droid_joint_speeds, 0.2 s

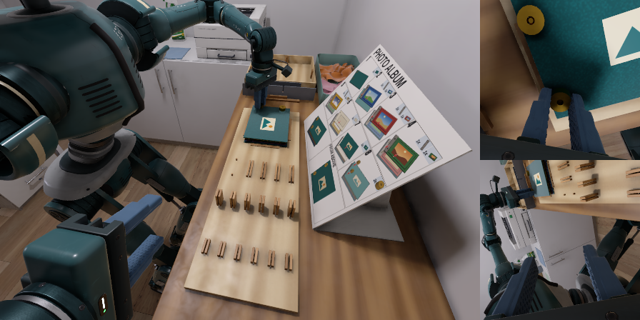R joints 123 95 -117 114 -31 77 16, 333 -277 1064, 0 89 -47, 0 -47 -89, 51. L joints 98 68 -104 115 -90 83 -164, 401 308 903, 0 0 -100, -51 -86 0, 20. Torso joints 362. Base. Camera 476 -388 1316, -15 69 -71, 98 20 -2

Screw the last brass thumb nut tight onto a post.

[0.00, 0.00, 0.00, 0.00, 0.00, 0.00, 0.00, 0.54, 0.00, 0.00, 0.00, 0.00, 0.00, 0.00, -0.04, 1.00, 0.000, 0.000, 0.000, 0.00]
